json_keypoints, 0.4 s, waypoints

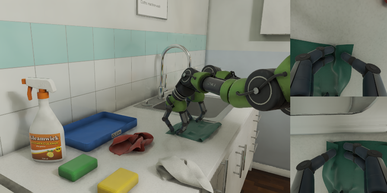R 659 -338 14, 0 0 -100, -100 -8 0, 16, tips 0 -14 140, 12 19 143, -12 19 143. L 668 -149 15, 0 -1 -100, 100 -2 0, 15, tips 0 14 140, 12 -19 143, -12 -18 144. Base. Camera 285 687 381, 52 -82 -24, -84 -54 1
{"right": {"points": [659.1, -338.0, 133.8, 677.3, -336.6, 13.9, 641.2, -339.6, 13.8], "thumb": [0.0, -14.3, 139.8], "index": [11.5, 19.0, 143.2], "middle": [-11.5, 19.2, 143.4]}, "left": {"points": [668.4, -147.6, 134.7, 686.1, -149.4, 14.8, 650.9, -148.6, 14.7], "thumb": [0.0, 13.7, 139.9], "index": [11.5, -18.9, 143.4], "middle": [-11.5, -18.3, 143.6]}, "base": [0.0, 0.0, 0.000]}

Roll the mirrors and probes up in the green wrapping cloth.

{"right": {"points": [651.2, -339.3, 130.6, 663.8, -338.1, 10.6, 638.5, -340.3, 10.6], "thumb": [0.0, -11.2, 142.3], "index": [11.5, 11.5, 143.3], "middle": [-11.5, 11.8, 143.5]}, "left": {"points": [661.0, -147.2, 133.3, 685.3, -149.2, 13.4, 637.3, -148.2, 13.2], "thumb": [0.0, 21.8, 145.5], "index": [11.5, -21.2, 146.1], "middle": [-11.5, -21.1, 146.4]}, "base": [0.1, 0.0, 0.000]}
